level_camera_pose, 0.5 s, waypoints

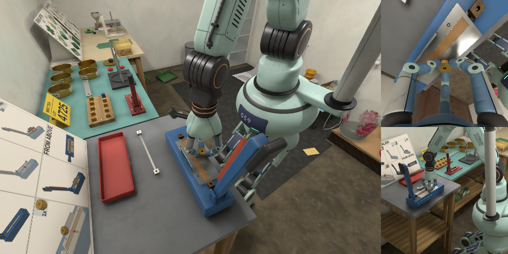R 29 420 357, 0 100 0, 81 0 59, 18, tips 0 -17 145, 15 9 146, -13 9 146. Base. Camera 498, -1 67 74, 100 2 0
R507605339500600500581500559018t500500500i500500500m500500500 B500500500

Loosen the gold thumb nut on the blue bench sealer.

R508605339500600500581500558044t500485500i510506500m488506500
